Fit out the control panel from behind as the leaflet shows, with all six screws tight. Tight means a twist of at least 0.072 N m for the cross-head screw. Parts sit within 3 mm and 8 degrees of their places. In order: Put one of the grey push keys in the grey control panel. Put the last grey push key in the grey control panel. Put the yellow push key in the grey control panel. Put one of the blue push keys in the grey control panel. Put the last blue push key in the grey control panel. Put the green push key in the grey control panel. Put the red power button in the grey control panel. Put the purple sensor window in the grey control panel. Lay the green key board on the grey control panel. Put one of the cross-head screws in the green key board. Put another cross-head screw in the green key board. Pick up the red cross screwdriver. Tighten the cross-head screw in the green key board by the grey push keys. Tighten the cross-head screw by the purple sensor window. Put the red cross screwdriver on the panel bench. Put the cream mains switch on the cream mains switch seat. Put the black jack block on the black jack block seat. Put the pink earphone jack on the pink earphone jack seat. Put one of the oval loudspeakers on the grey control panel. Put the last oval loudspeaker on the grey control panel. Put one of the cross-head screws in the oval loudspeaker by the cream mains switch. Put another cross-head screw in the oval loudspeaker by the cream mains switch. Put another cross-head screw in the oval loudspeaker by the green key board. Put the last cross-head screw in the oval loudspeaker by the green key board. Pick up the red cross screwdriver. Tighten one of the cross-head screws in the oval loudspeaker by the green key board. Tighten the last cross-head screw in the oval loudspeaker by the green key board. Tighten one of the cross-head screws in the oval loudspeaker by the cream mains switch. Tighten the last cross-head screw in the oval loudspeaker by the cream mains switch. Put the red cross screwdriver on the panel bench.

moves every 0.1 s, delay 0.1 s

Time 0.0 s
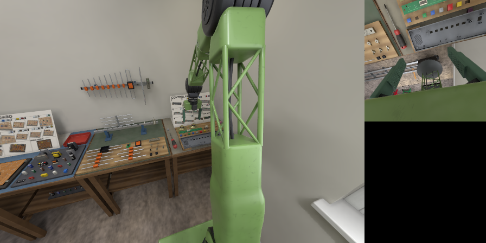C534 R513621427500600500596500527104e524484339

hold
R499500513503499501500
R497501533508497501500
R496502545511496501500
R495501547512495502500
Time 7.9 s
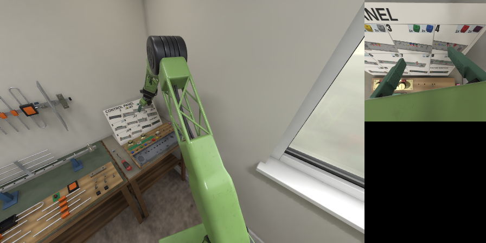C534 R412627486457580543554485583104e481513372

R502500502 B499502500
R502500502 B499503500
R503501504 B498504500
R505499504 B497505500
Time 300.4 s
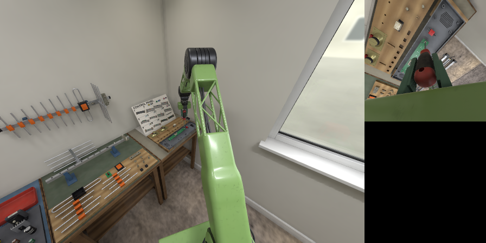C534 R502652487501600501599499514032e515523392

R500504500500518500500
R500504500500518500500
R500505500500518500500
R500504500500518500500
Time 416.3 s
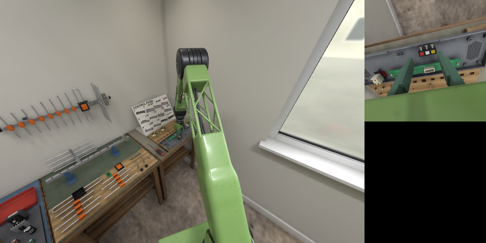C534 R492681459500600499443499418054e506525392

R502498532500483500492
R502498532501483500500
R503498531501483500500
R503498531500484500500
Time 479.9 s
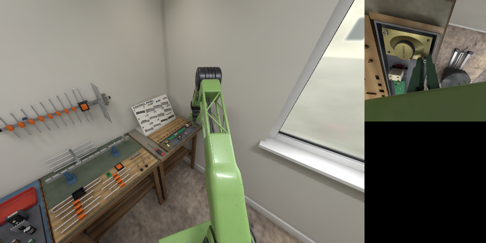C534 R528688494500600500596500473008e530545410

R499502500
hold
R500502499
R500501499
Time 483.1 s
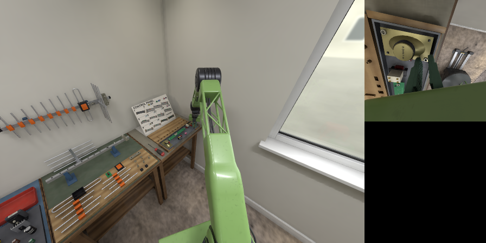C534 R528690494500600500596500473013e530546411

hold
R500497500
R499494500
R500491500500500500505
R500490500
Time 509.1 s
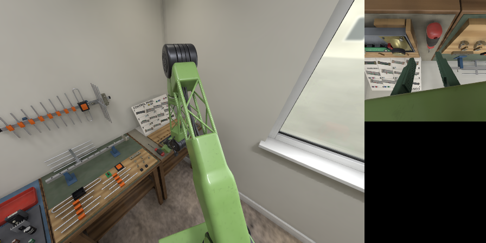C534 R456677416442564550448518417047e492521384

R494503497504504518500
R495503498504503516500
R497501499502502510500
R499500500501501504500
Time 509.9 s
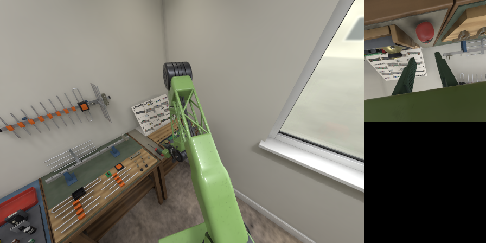C534 R453678415432542559438508422044e490538398

R494504502502500506500
R490506504503501511500
R488509506504502513500
R488508505505502513500
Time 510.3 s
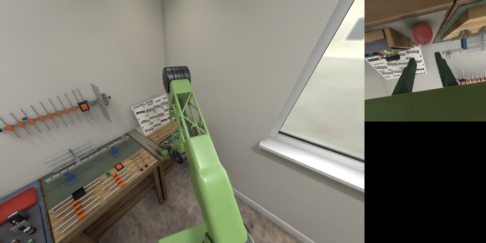C534 R450680417428533561436503423044e486549405

R490509504506501512500
R494507503508501511500
R496508502508500510500
R497509501508500509500
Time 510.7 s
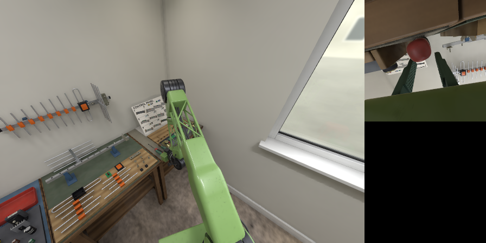C534 R447683418425514565434500425044e481567414

R499508501505500506500
R498508501502500503500
R499508501
R499509501
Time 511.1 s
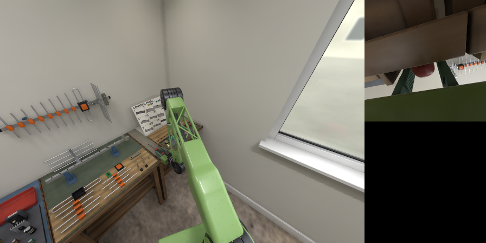C534 R446687419425505566434500425044e479577418

R500504500
hold
hold
hold
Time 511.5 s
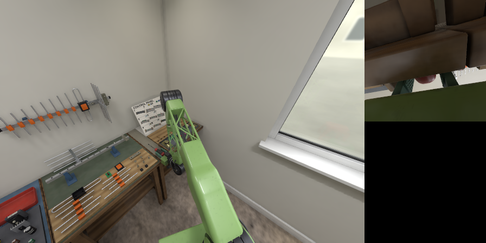C534 R446689419425504566434500425044e479579418

R500501500
R500503500
R500504500
R499504500
R499503500
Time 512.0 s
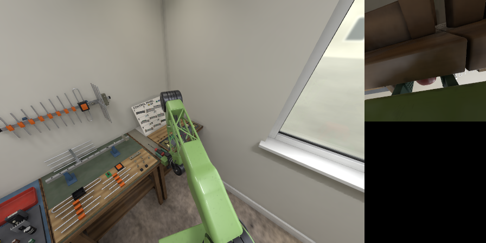C534 R446690419425505566434500425044e479580419

hold
hold
hold
R500500500500500500460
R500500500500500500460
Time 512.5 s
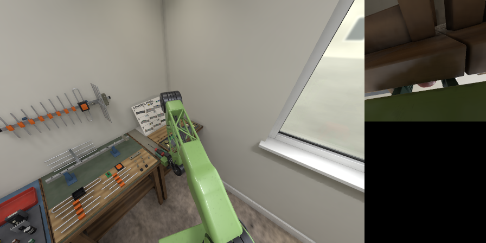C534 R446691419425505566434500425044e479581419

R500500500500500500460
R500500500500500500467
hold
hold
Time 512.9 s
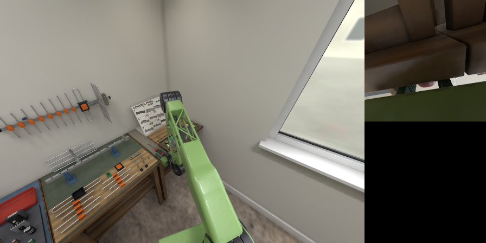C534 R446691419425505566434500425033e479581419

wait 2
R500497500
R501494500
R501493500
R500494500
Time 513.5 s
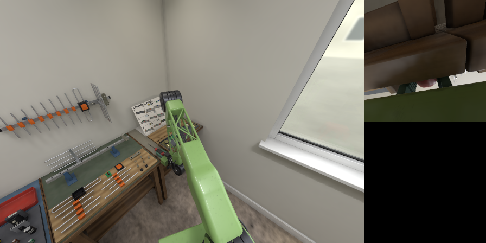C534 R446689419425505566434500425032e479578418

R499496500
R500498500
hold
hold
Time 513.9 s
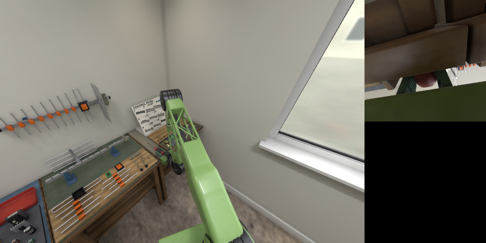C534 R446688419425505566434500425032e479577418

R501485500499500496500
R502470500497499492500
R503463499497499490500
R503468501497499489500
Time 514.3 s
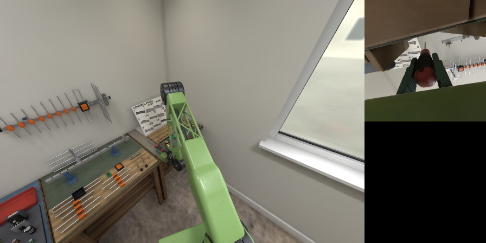C534 R446677419425514565435504424032e483558409

R503469500497499489500
R505473502499498487500
R507479505501497484500
R508482506502496483500
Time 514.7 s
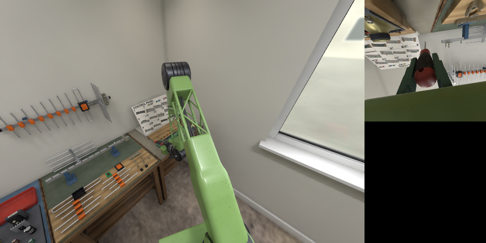C534 R449666420428530562439516422032e490532394

R508484505502495483500
R508485506502495483500
R508484506502495483500
R507483506501494483500
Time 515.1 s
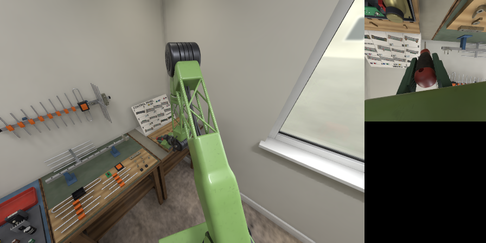C534 R452659423433546558452533418032e497514379

R507484506501493483500
R506484507501493484500
R505486507500492485500
R505486507500492485500
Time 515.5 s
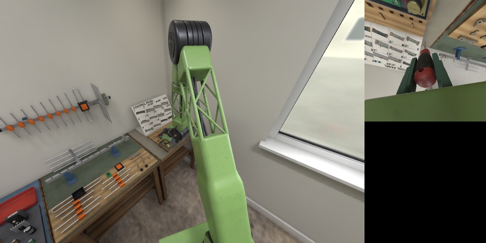C534 R455652426440562551471543414032e502501365

R505486509500491484500
R504486509500491484500
R505486509500490485500
R505488508500491487500
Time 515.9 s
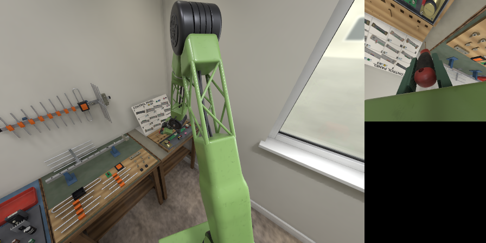C534 R457646429450575542495547412032e505494355

R504490508499492489500
R502492507499492490500
R502494506501492491500
R501495505501491491500
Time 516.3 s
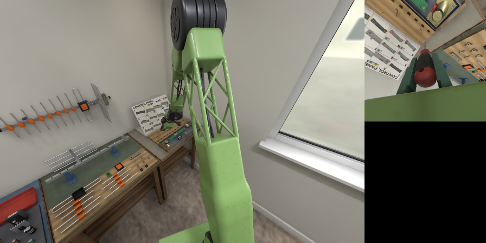C534 R459643433457583536514546412032e505492351

R501496504502489491500
R501498504503487490500
R501499503503486491500
R500499504503485491500
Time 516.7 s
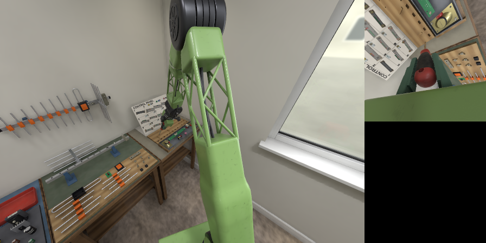C534 R459641434463587532537545419032e504492351

R500499503502487492500
R499499502501490494500
R500499502501491495500
R500500502501491495500
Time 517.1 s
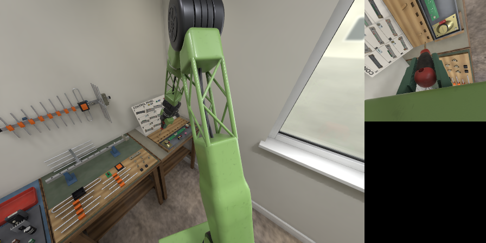C534 R459641435467590528553543427032e503492351

R500500502502490494500
R501500503502487493500
R501500503501486493500
R501500504501485492500
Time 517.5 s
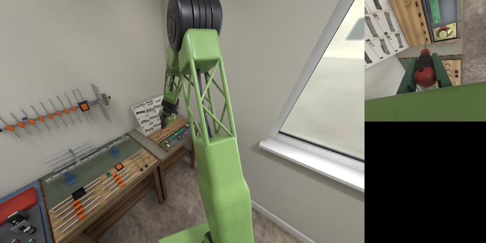C534 R459641437471593524571537440032e502493352

R500499504501485492500
R500500503501485493500
R500500504501485493500
R500500504501484493500
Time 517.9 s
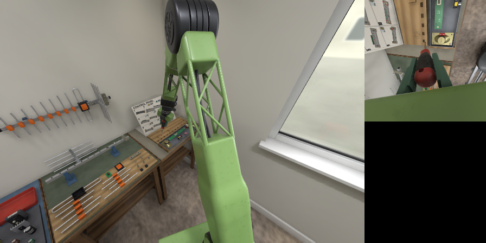C534 R459641438477595520585530457032e501494353

R500500504500486494500
R500500502500489495500
R499500501500491496500
R499500502500491497500
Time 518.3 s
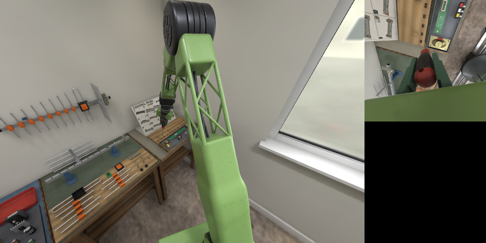C534 R459641439482597516594522475032e499496355

R500501503500489496500
R500501503500486495500
R499500504499485494500
R500500504499484494500
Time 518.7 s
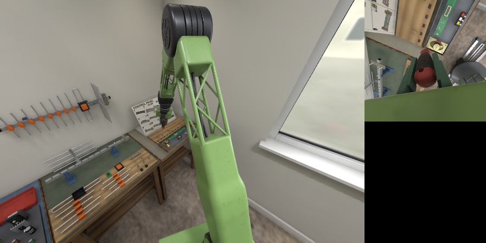C534 R459641441486598512599514496032e497498357

R500501504499484494500
R500501504498484495500
R500502504498484495500
R500501504498484495500
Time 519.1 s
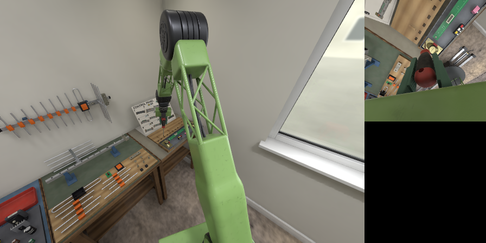C534 R459642443492599506597506521032e495500360

R500501503498486496500
R500502503498489497500
R500501503499490497500
R500501502499490497500
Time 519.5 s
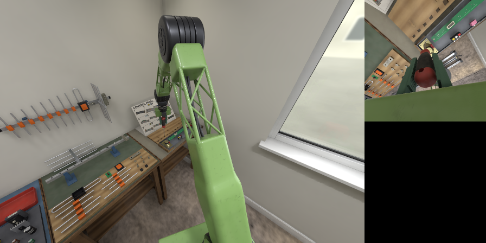C534 R459643444497600503592502539032e494502363

R500506502498489498500
R500514502498486498500
R500516502499489498500
R500512501500495499500
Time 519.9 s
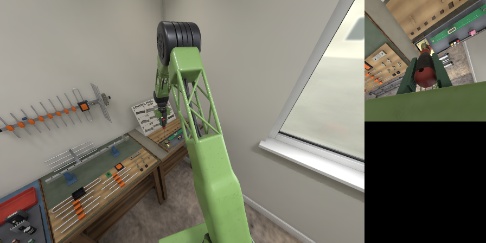C534 R459647445500600500584500554032e492505365

R500509500
R500507500
R500504500
hold
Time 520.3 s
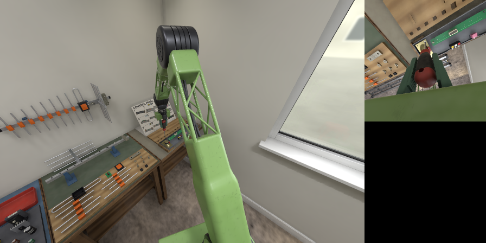C534 R459651445500600500583500556032e491507368

hold
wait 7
R500499500
hold
R500499500
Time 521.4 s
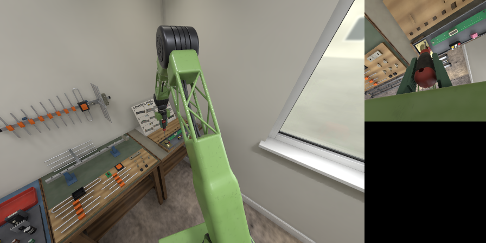C534 R459651445500600500583500556032e491507368

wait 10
R500500500
R500501500
hold
R500501500
R500501500
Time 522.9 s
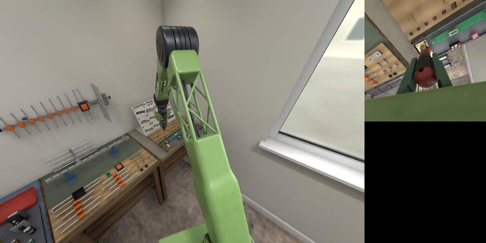C534 R459651445500600500583500556032e491507368

R500502500
hold
R500501500
R500501500
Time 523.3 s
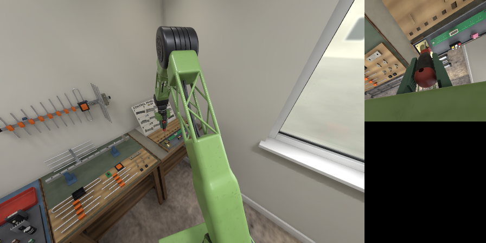C534 R459652445500600500583500556032e491508369

R500501500
R500501500
R500502500
hold
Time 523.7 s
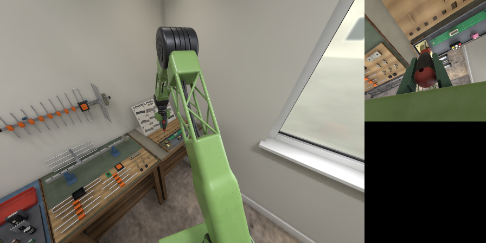C534 R459652445500600500583500556032e491508369

R500501500
R500501500
R500502500
hold
R500501500
hold
R500500500
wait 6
R500501500
hold
R500502500
hold
hold
hold
R500501499
hold
R500502500
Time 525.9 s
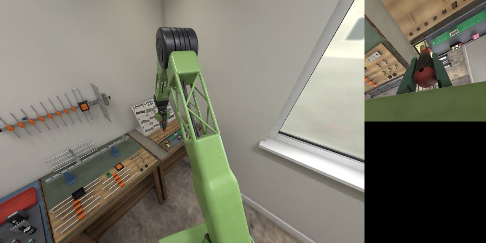C534 R459653445500600501583500556032e490508369

hold
hold
R500501500
R500501501
hold
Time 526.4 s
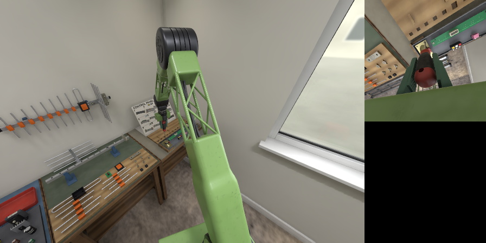C534 R459653445500600500583500556032e490508369

R499502501
hold
R500502500
hold
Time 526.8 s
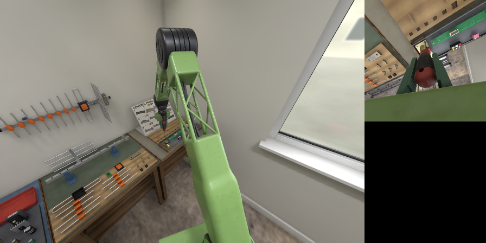C534 R459653445501600500583500556032e490508369

R500501500
hold
hold
R500502500
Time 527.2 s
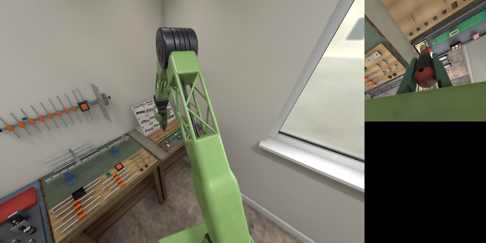C534 R459653445500600500583500556032e490508369

hold
hold
R500501500
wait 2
R500502500
hold
R501502501
R501501501
hold
R500502500
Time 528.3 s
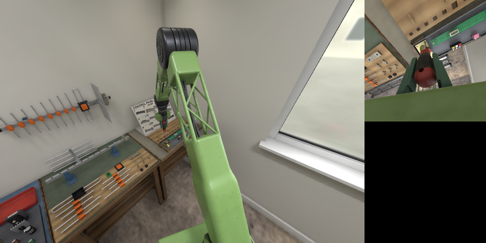C534 R459653445500600500583500556032e491508369

hold
R499501500
hold
R500502500
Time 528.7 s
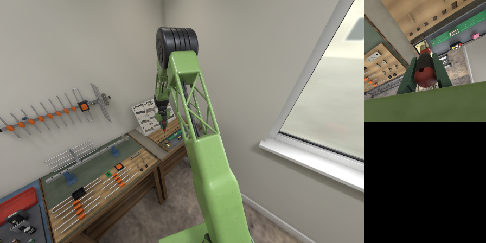C534 R459653445500600500583500556032e490508369

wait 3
R500500500
R500499500
R500498500
R500497501499500500500
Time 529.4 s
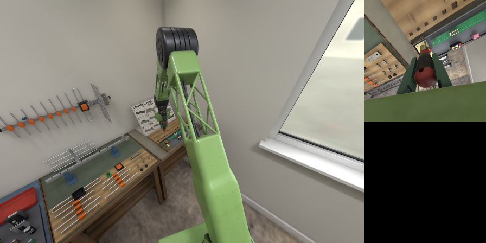C534 R459652445500600500583500556032e491508369

R500497501
hold
hold
hold
hold
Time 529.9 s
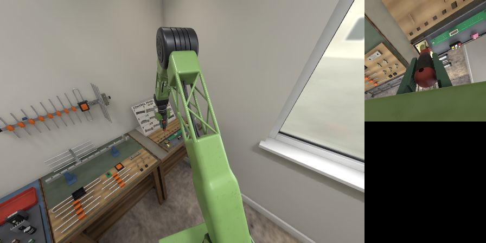C534 R459652446500600499583500556032e491508369

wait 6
R500501500
R500502500
R500502500
R500502500
R500502500
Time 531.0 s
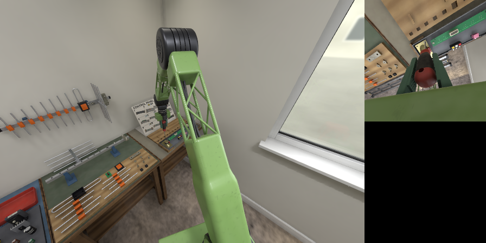C534 R459652446500600499583500556032e491508369

R500502500
R500502500
R500500500
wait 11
R500501500
hold
R500502500500501500500
R500502500500504500500
R500502500500506500500
R500502500500507500500
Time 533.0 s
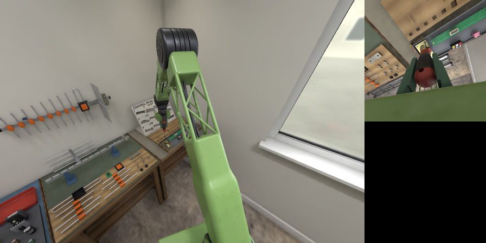C534 R459653446500600499586500552032e490508370

R500501500500508500500
R500501500500508500500
R500502500500508500500
R500502500500508500500
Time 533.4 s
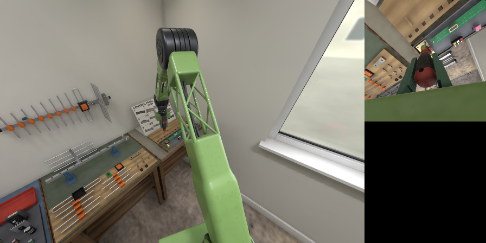C534 R459653446500600499591500541032e490508370

R499502500500508500500
R499501500500508500500
R499502500500508500500
R501502500500508501500
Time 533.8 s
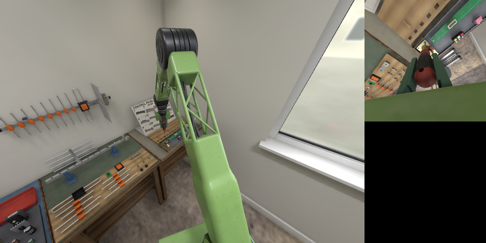C534 R459653446501600499596500530032e490509370

R501502501500508501500
R499501501500508500500
R500502501500508500500
R499502499501508500500
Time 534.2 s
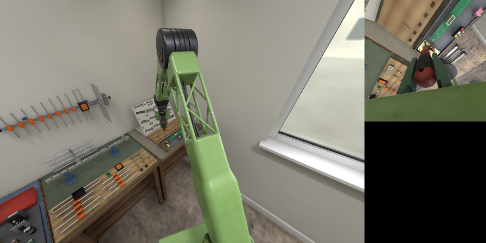C534 R459653446500600499598500519032e491509370

R500502499501508500500
R500501500500508500500
R501502501499508501500
R500502500500508500500
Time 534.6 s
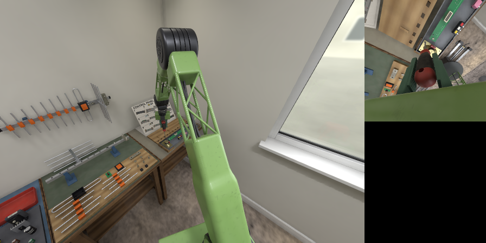C534 R459653446500600499600500507032e490508369

R499501500500508499500
R500501500500508500500
R501502500500508501500
R500502500500508500500
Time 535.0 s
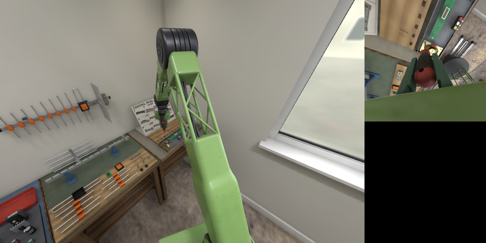C534 R459653446500600499600500495032e490508370

R500501500500508500500
R500501500500508500500
R499502500500508500500
R500502500500508500500
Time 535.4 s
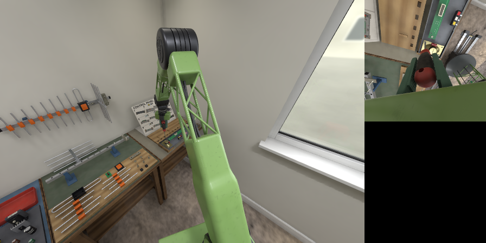C534 R459653446500600499598500482032e491508370

R499501501500507500500
R499501501500507500500
R499501501500508500500
R501502499501508501500
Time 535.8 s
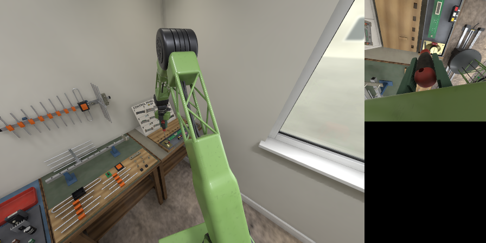C534 R459653446500600499595500469032e490509370

R501501500500508501500
R500501500500508500500
R500502500500508500500
R500501500500508500500
